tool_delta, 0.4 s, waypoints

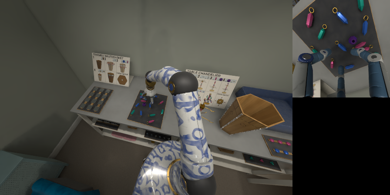R 31 671 498, 0 100 -1, -25 1 97, 57, tips 0 -37 146, 32 18 146, -32 18 147. Base. Head 20 52. Camera 1607, 0 79 61, 100 0 0

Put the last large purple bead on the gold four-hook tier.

R541530545499500516501t500500500i500500500m500500500 B500500500
